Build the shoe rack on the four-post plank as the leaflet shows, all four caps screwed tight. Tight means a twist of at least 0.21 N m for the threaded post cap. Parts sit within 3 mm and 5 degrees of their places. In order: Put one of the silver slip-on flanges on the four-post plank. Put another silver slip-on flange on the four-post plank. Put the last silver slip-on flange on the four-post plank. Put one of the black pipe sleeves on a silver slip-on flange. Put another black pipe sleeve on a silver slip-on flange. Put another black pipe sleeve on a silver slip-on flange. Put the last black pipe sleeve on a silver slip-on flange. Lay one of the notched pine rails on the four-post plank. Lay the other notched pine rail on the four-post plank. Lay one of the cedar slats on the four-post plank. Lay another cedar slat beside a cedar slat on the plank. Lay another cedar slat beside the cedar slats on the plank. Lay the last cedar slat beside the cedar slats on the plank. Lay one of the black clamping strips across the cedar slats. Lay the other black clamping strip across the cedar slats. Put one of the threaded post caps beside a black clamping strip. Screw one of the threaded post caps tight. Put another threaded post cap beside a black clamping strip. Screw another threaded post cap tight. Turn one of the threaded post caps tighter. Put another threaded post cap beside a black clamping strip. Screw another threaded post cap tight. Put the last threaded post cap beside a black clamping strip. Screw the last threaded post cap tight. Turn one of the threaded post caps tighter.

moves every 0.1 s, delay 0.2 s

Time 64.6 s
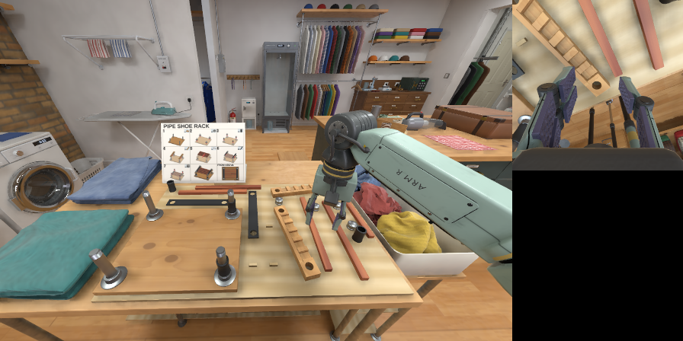C532 R544591329499600499589500455055e575554248

R554516516500502499500
R548514515501503499500
R541514513
R529513509500501499500
R517513505500501499500
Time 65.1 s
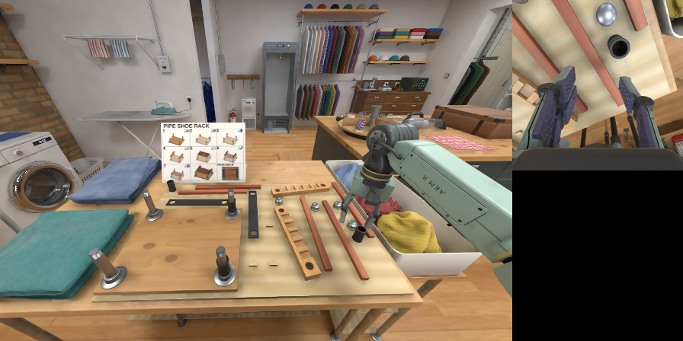C532 R572599338499600500587501451055e577560250

R508511502
hold
hold
hold
R501510501
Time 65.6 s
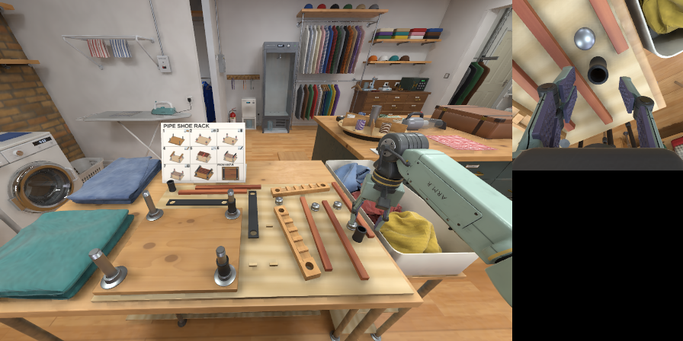C532 R581604340499600500586500450055e578564252

R501520501
R500523501
R499521500
R500516500
R500510500
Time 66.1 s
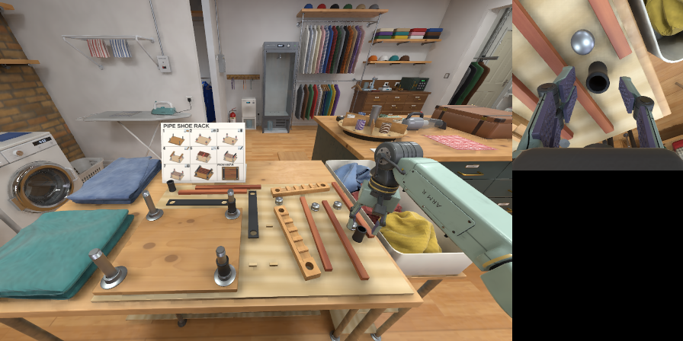C532 R581611340500600500586500450055e579567252

R500504500
hold
R500500500
hold
R500500500500500500460
R500500500500500500460
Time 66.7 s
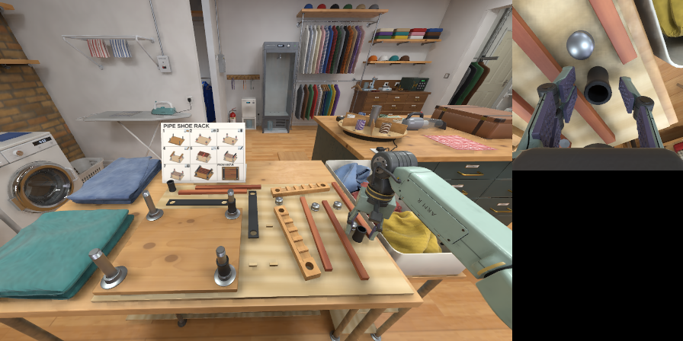C532 R581616340500600500586500450055e579569251

R500500500500500500460
R500500500500500500460
R500500500500500500460
hold
hold
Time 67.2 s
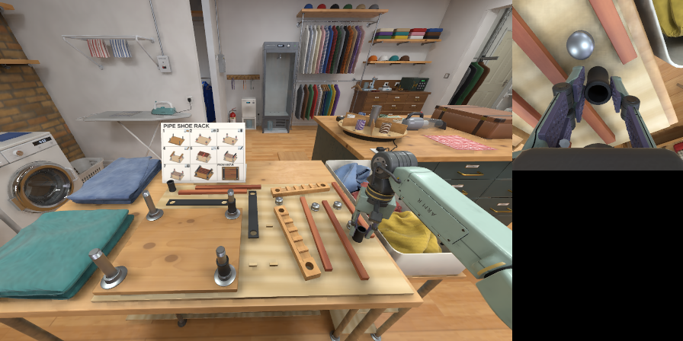C532 R581616340500600500586500450029e579569251

hold
R499498500
R498489501
R494478501
R479469503
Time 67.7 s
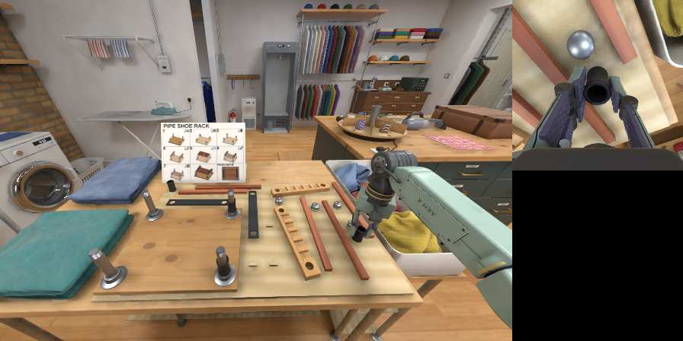C532 R581615340500600500586500450028e579569251

R462466505
R448471507
R441480508
R439485508
R439487507e491485520
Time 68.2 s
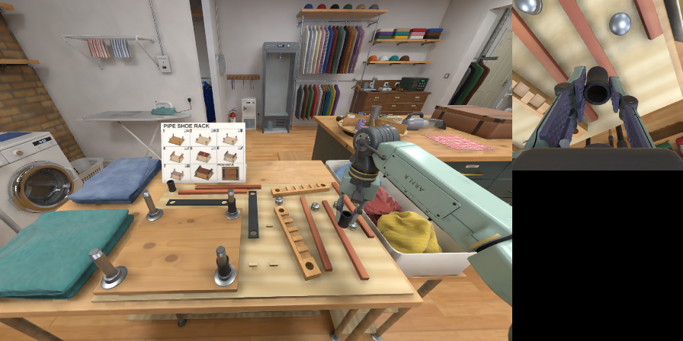C532 R563600343500600500586500450028e577561255

R440488507e489484522
R441489507
R454491505
R469493503
R485496501
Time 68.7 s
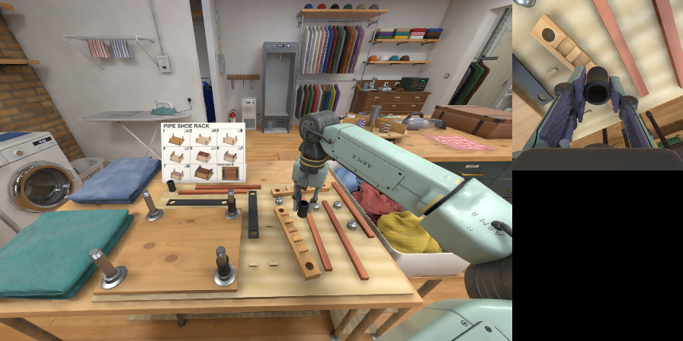C532 R531594347501600500586499450028e571553267

R495499500
hold
hold
R498491501
R492481502e495495508
R476476504e491497520
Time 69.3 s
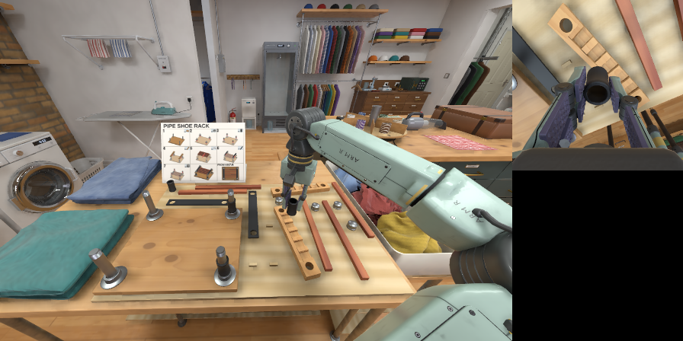C532 R525592347500600500586500450028e569551271

R461477506e485496529
R450484506e481495533
R445491505
R443496506e476497535
R441498507
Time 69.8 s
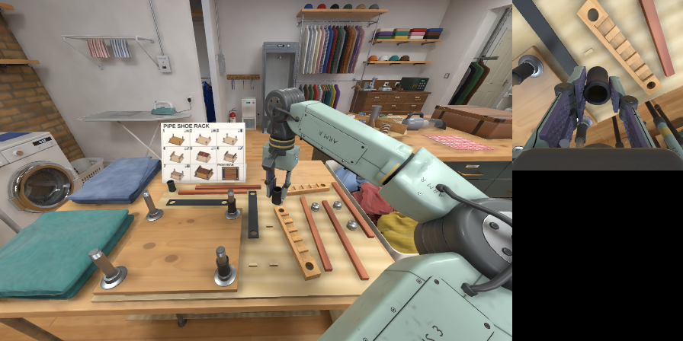C532 R510582349500600500586500450028e563548282

R442498508
R442497508
R441498508
R441499508
R440499507
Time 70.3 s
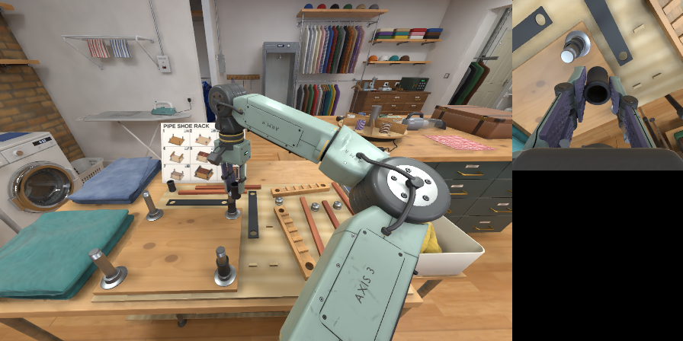C532 R478580353500600500586499450028e546544301

R441499506e456505529
R442499506e453508528
R441499507
R441498508
R442497509
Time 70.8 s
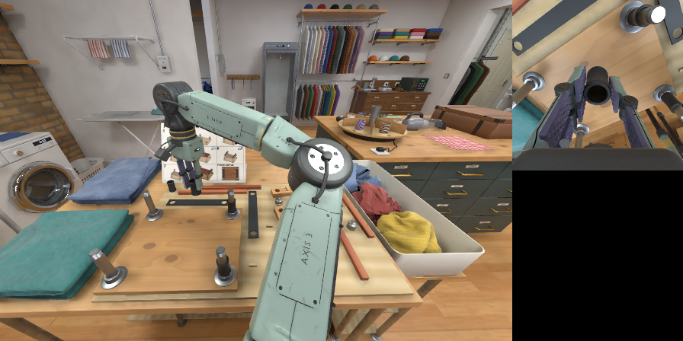C532 R445580357500600499586499450028e522544316

R443497509
R446498507
R453499506
R462501505
R476505504
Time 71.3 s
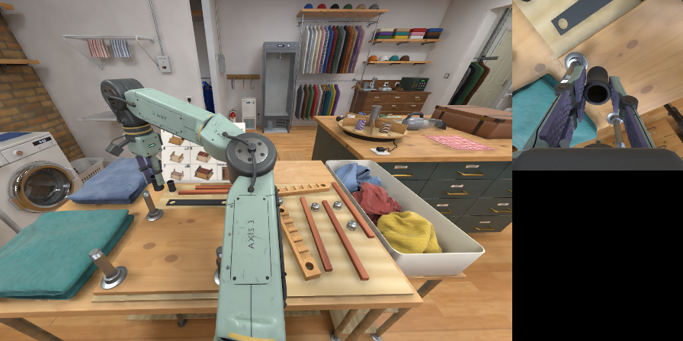C532 R414579361500600499586499450028e491544322

R488508502
R497505501
R500501501
hold
hold
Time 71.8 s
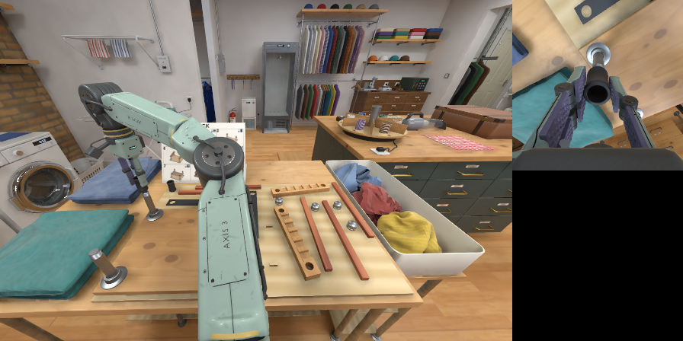C532 R402581362500600500586500450028e478546323

R501502500
R501504500
R501505500
R501505500
R501504500
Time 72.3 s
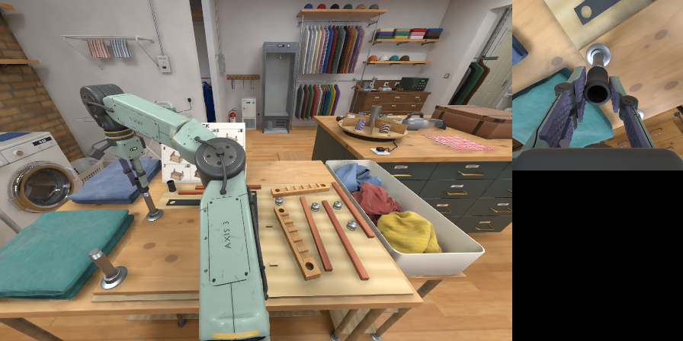C532 R402582362500600500586500450028e479547323

R500504500
R500508500
R501514500
R500523499
R500531499
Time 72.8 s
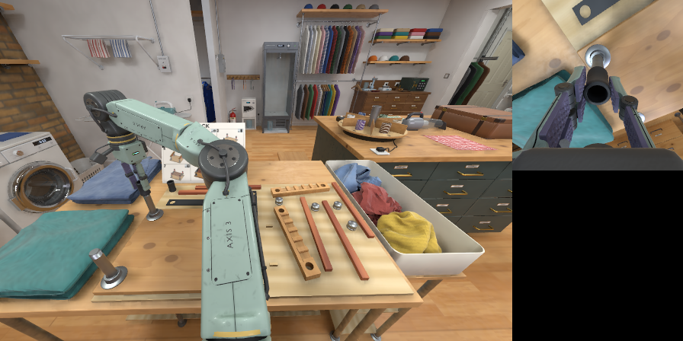C532 R402586362500600500586500450028e480548324

R500535499
R500533500
R501526500
R500517500
R500509500
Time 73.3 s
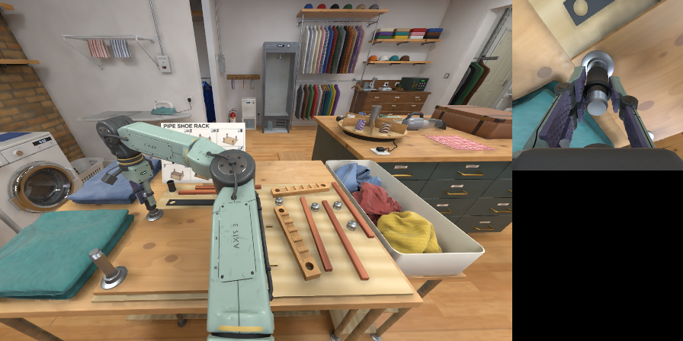C532 R402603362500600500586500450028e484555327

hold
R500500500
hold
hold
R500500500500500500520
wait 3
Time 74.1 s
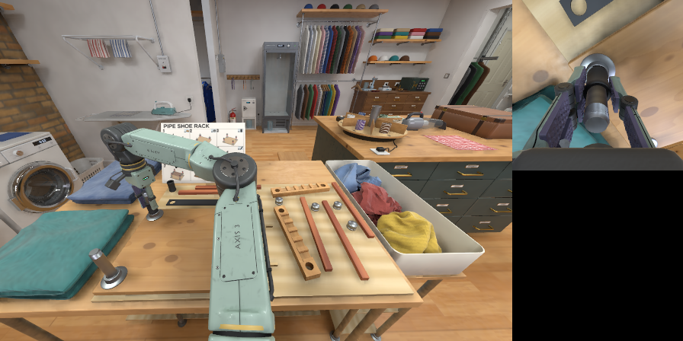C532 R402606362500600500586500450029e485557328

hold
hold
R500495500
R500487500
R500474500
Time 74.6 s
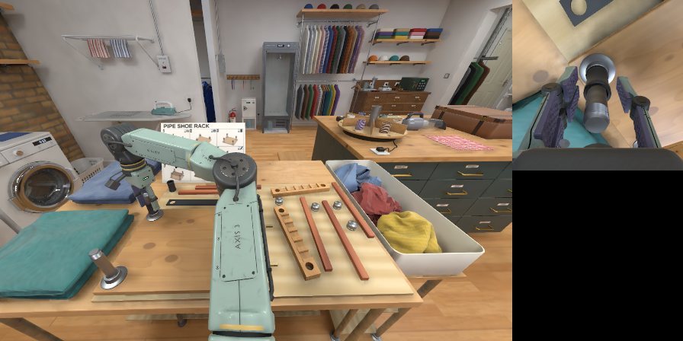C532 R402606362500600500586500450049e485557328

R501459500
R500455500
R500458500
R499468500
R500479501
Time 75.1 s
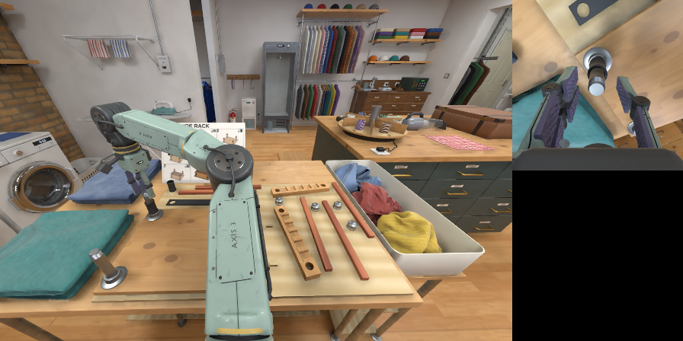C532 R403590362500600500586500450049e482551325

R500488501
hold
hold
hold
R501500500
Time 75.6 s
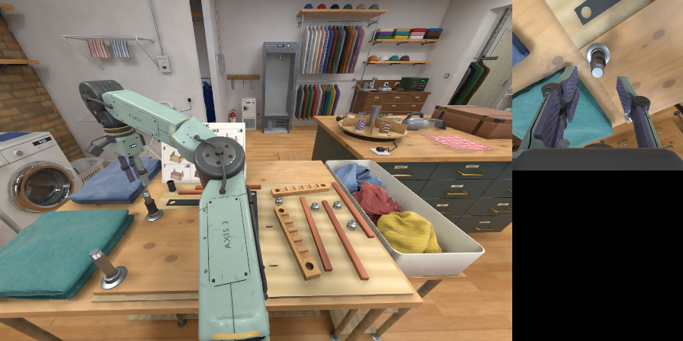C532 R402580362500600500586500450049e479546323

hold
B509504499
B523510496
B536515494
B542517494
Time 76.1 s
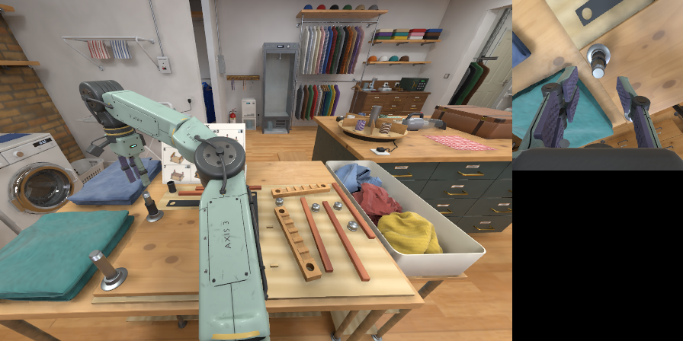C532 R402579363499600500586501450049e479546322

B537516495
B526511496
B511505498
R501498499
hold
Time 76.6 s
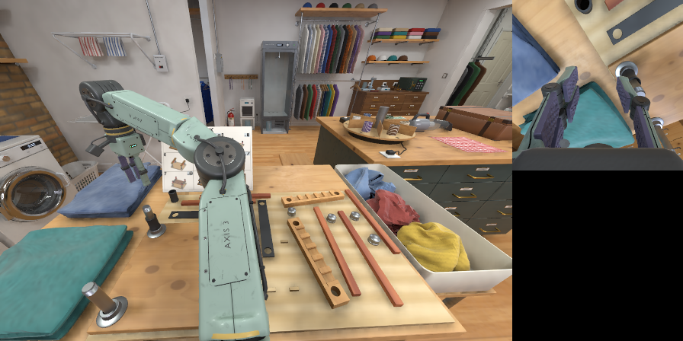C532 R403580362500600500586500450049e480546321

hold
hold
hold
hold
R501505507500496500506
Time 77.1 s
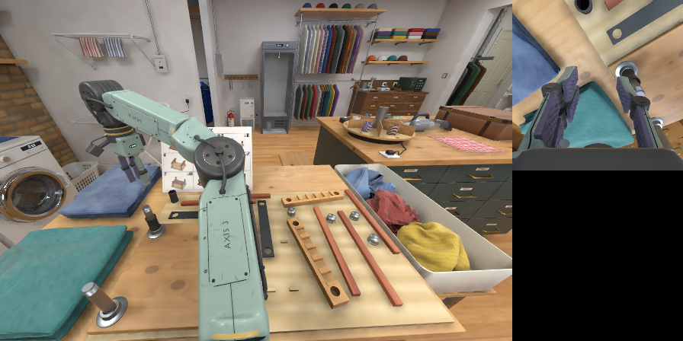C532 R402580362500600500586500450049e479546322

R503513515500491500500
R506522524500485500500
R509529532500480500500
R510531535500478500500
R509531535501478500500
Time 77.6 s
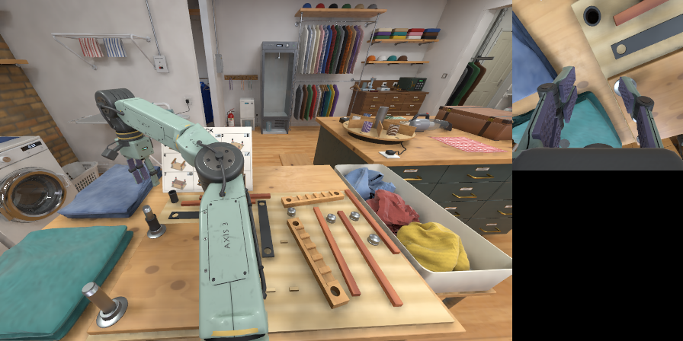C532 R404587371500600500594500465055e478550324

R507527530501481500500
R505523524501485500500
R503518515501491500500
R502514506501495500500
R501507502
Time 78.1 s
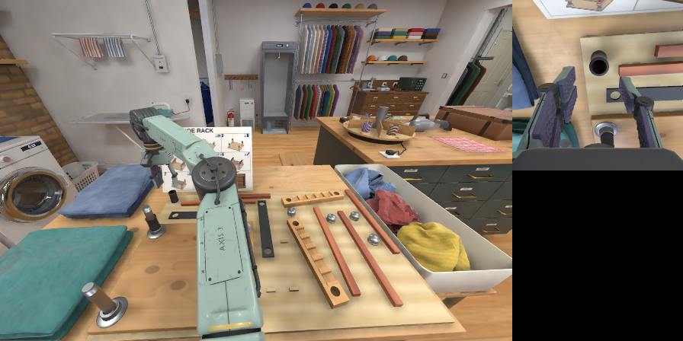C532 R409601386500600500600500499055e474560327

R500502501
hold
hold
R500510499
R501520500
R501524501
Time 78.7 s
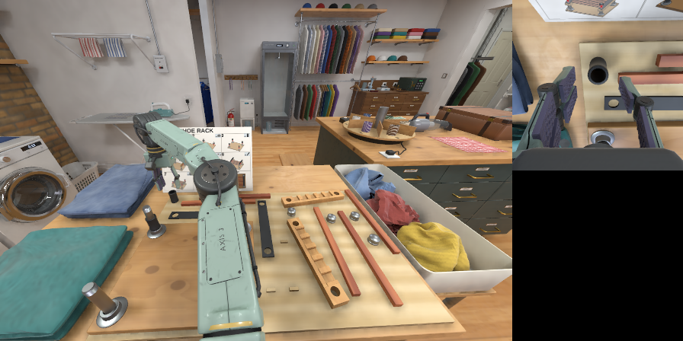C532 R409604387500600500600500502055e474562328

R501522501
R500517500
R499511500
hold
R500502500
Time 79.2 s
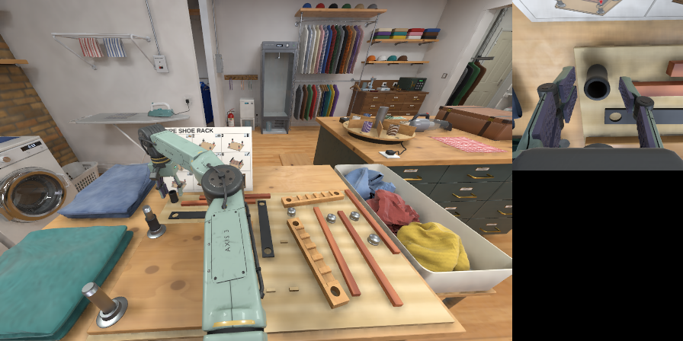C532 R409615387500600500600500502055e477566329

R500500500
hold
R500499500500500500460
R500500500500500500460
R500500500500500500460
R500500500500500500460
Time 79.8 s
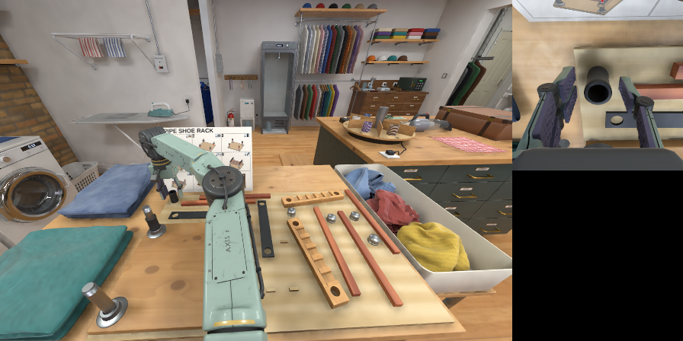C532 R409616387500600500600500502055e478567330

R500500500500500500460
R500500500500500500465
hold
hold
R500498500
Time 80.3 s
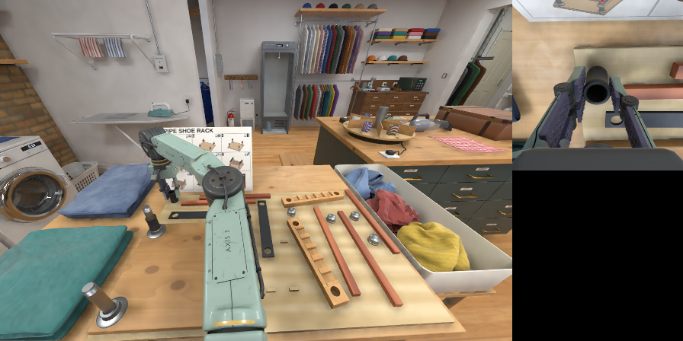C532 R409616388500600500600500502030e478567330

R500488500
R500475500
R500460500
R500450499
R500455499
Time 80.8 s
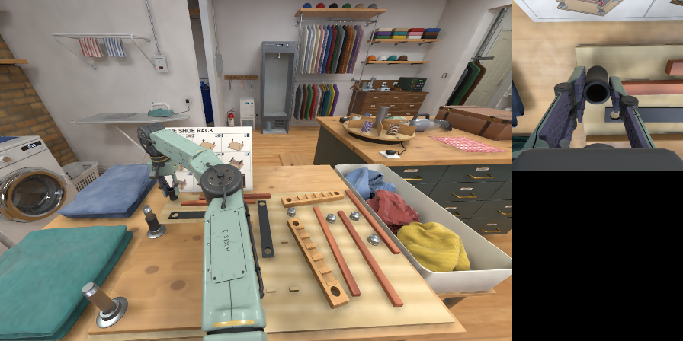C532 R409611388500600500600500502029e477565329

R500468499
R500485500
R500496500
hold
hold
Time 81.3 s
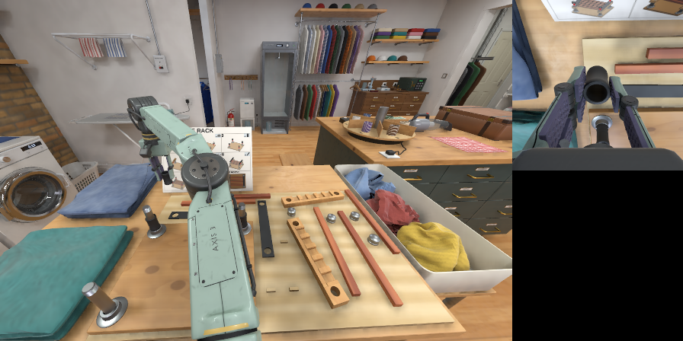C532 R409592387500600500600500502029e470556325

R500490498
R500479493
R501472479
R503470465
R503477452
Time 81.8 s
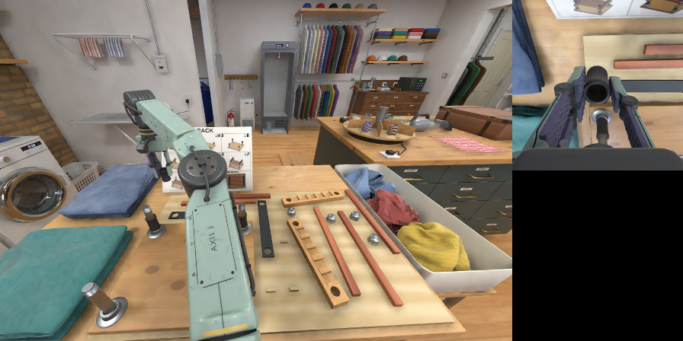C532 R409586385500600500600500502029e469554324

R503486443
R504494439
R505497438
R505500438
R504502437e521490494
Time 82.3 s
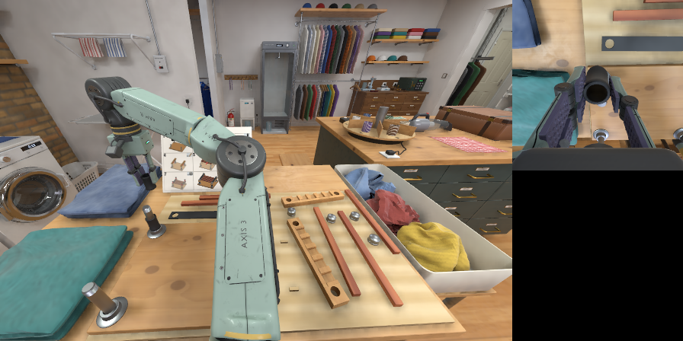C532 R411578357500600502600500502029e488546323

R504501439
R504499441
R503500440e504505502
R503501440e499506504
R503501442
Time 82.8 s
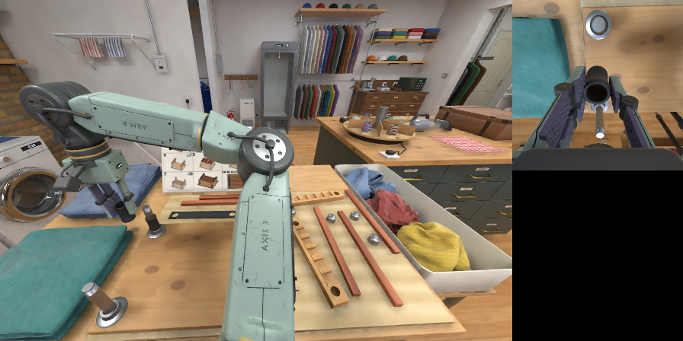C532 R413578324500600502600500502029e500541320

R503499442e494498500
R503500450e489506504
R503502461e490504503
R502505474
R501508486
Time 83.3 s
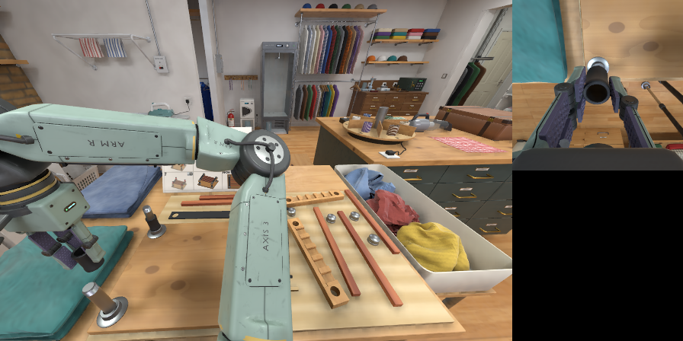C532 R415579295500600501600500502029e498542321

R500506494
R500502498
hold
hold
R499502500
